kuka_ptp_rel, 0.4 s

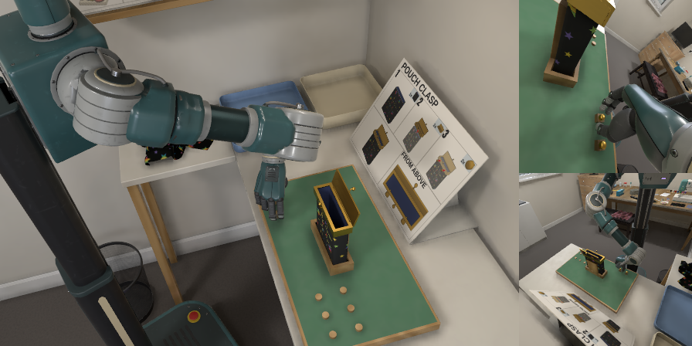R joints 62 18 -114 75 -97 88 20, 392 -109 53, 0 0 -100, -71 -71 0, 24, tips 16 27 124, 24 66 125, 6 66 125, -10 41 66, -21 39 60. Torso joints 905. Base. Camera -58 -823 1066, 34 61 -72, 82 -57 -9

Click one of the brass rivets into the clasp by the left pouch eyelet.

PTP_REL {A1 0.17, A2 -0.13, A3 -0.41, A4 0.39, A5 -0.56, A6 0.04, A7 -0.74}
GRIP(21.6)
SET_thumb({thumb_x -0.4, thumb_y 3.3, thumb_z 0.3})
SET_index({index_x 0.0, index_y -2.0, index_z 0.0})
SET_middle({middle_x 0.0, middle_y -1.6, middle_z 0.1})
